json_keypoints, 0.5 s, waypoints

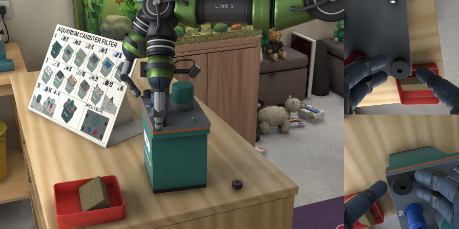R 738 -93 208, -11 6 -99, -99 -5 11, 34, tips 0 -26 145, 12 24 146, -12 25 146. L 713 83 208, 4 -12 -99, 7 99 -12, 34, tips 0 27 146, 12 -25 147, -12 -25 147. Base. Camera 736 1124 672, -5 -91 -40, -100 6 -2
{"right": {"points": [750.9, -100.1, 327.2, 764.3, -91.9, 205.2, 710.9, -94.6, 211.0], "thumb": [0.0, -26.3, 145.2], "index": [11.5, 24.4, 146.1], "middle": [-11.5, 24.6, 146.3]}, "left": {"points": [708.5, 97.4, 326.7, 715.1, 109.8, 204.4, 711.5, 55.8, 210.9], "thumb": [0.0, 26.6, 145.5], "index": [11.5, -25.2, 146.7], "middle": [-11.5, -24.8, 146.8]}, "base": [0.0, 0.0, 0.000]}

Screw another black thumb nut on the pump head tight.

{"right": {"points": [752.6, -99.6, 328.2, 765.9, -91.3, 206.2, 712.4, -94.0, 212.1], "thumb": [0.0, -25.7, 144.8], "index": [11.5, 24.2, 145.9], "middle": [-11.5, 23.7, 146.3]}, "left": {"points": [708.5, 97.4, 326.6, 715.2, 109.5, 204.5, 711.7, 56.6, 210.7], "thumb": [0.0, 24.9, 145.5], "index": [11.5, -23.6, 146.7], "middle": [-11.5, -23.4, 146.8]}, "base": [0.1, 0.0, 0.000]}
